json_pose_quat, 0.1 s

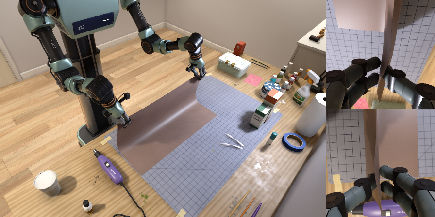R 571 -179 222, 7 31 -95, 100 -1 7, 0, tips 0 -9 147, 12 6 148, -12 6 149. L 572 341 222, 7 31 -95, -100 0 -7, 0, tips 0 7 147, 12 -8 148, -12 -7 148. Camera 1114 -515 916, -49 52 -70, 70 71 4
{"right": {"position": [0.571, -0.179, 0.222], "rotation": [0.083, -0.697, -0.699, -0.135], "gripper": 0.000, "thumb": [0.000, -0.009, 0.147], "index": [0.012, 0.006, 0.148], "middle": [-0.012, 0.006, 0.149]}, "left": {"position": [0.572, 0.341, 0.222], "rotation": [0.135, -0.701, 0.695, 0.086], "gripper": 0.000, "thumb": [0.000, 0.007, 0.147], "index": [0.012, -0.008, 0.148], "middle": [-0.012, -0.007, 0.148]}}

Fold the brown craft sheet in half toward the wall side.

{"right": {"position": [0.571, -0.179, 0.221], "rotation": [0.087, -0.698, -0.699, -0.132], "thumb": [0.000, -0.002, 0.144], "index": [0.012, 0.001, 0.146], "middle": [-0.012, -0.002, 0.146]}, "left": {"position": [0.572, 0.342, 0.221], "rotation": [0.132, -0.699, 0.697, 0.089], "thumb": [0.000, -0.001, 0.143], "index": [0.012, -0.002, 0.146], "middle": [-0.012, -0.001, 0.146]}}
